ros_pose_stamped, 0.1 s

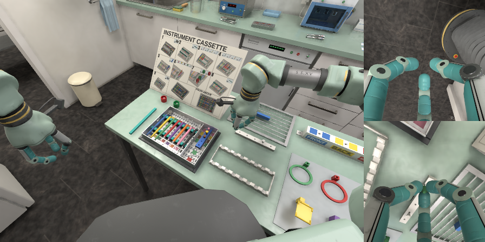R 469 -315 64, 0 -1 -100, 70 -71 0, 6, tips 0 -12 147, 10 6 146, -9 5 147. L 418 290 144, 0 0 -100, -4 -100 0, 20, tips 0 18 146, 16 -9 147, -15 -9 147. Base. Head -11 49. Camera 102 -16 567, 65 -13 -75, -20 -98 0
right_pose: {position: {x: 0.4690, y: -0.3145, z: 0.0640}, orientation: {x: 0.926, y: 0.378, z: -0.003, w: 0.003}}
right_gripper: {position: 0.0062}
right_thumb: {thumb_x: 0.0000, thumb_y: -0.0115, thumb_z: 0.1466}
right_index: {index_x: 0.0100, index_y: 0.0056, index_z: 0.1465}
right_middle: {middle_x: -0.0090, middle_y: 0.0051, middle_z: 0.1471}
left_pose: {position: {x: 0.4184, y: 0.2899, z: 0.1440}, orientation: {x: 1.000, y: -0.022, z: 0.001, w: 0.002}}
left_gripper: {position: 0.0196}
left_thumb: {thumb_x: 0.0000, thumb_y: 0.0178, thumb_z: 0.1465}
left_index: {index_x: 0.0155, index_y: -0.0092, index_z: 0.1468}
left_middle: {middle_x: -0.0153, middle_y: -0.0087, middle_z: 0.1468}
base: {forward: 0.0000, left: 0.0000, turn_left: 0.000}
head: {pan: -0.199, tilt: 0.848}

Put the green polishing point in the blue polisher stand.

right_pose: {position: {x: 0.4659, y: -0.2800, z: 0.0647}, orientation: {x: 0.926, y: 0.378, z: -0.004, w: 0.003}}
right_gripper: {position: 0.0000}
right_thumb: {thumb_x: 0.0000, thumb_y: -0.0087, thumb_z: 0.1455}
right_index: {index_x: 0.0054, index_y: 0.0029, index_z: 0.1448}
right_middle: {middle_x: -0.0034, middle_y: 0.0025, middle_z: 0.1443}
left_pose: {position: {x: 0.4187, y: 0.2899, z: 0.1438}, orientation: {x: 1.000, y: -0.022, z: 0.001, w: 0.002}}
left_gripper: {position: 0.0203}
left_thumb: {thumb_x: 0.0000, thumb_y: 0.0187, thumb_z: 0.1470}
left_index: {index_x: 0.0149, index_y: -0.0089, index_z: 0.1464}
left_middle: {middle_x: -0.0154, middle_y: -0.0087, middle_z: 0.1468}
